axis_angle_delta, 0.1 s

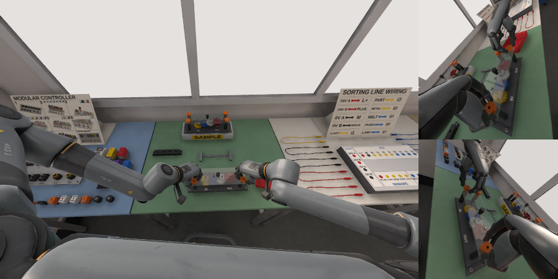R 388 -136 902, -1 0 -100, 65 76 -1, 20, tips 16 28 123, 25 65 124, 6 64 124, -13 41 58. L 367 89 902, 1 1 -100, -78 63 0, 24, tips 16 -26 124, 25 -67 125, 6 -66 124, -13 -40 66. Base. Camera 126 4 1505, 62 4 -78, 6 -100 0

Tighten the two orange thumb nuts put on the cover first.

right position: 0.0 0.0 0.1; rotation: 0.01 -0.07 -1.00 7.1; gripper: 0.7; thumb: 0.1 0.0 0.0; ring: 0.0 -0.1 0.1
left position: 0.0 0.0 0.1; rotation: 0.01 -0.07 1.00 6.8; gripper: 2.1; thumb: 0.0 -0.1 0.0; index: 0.0 0.3 0.0; middle: 0.0 0.3 0.0; ring: 0.0 0.0 0.0
base: 0.0 0.0 0.0
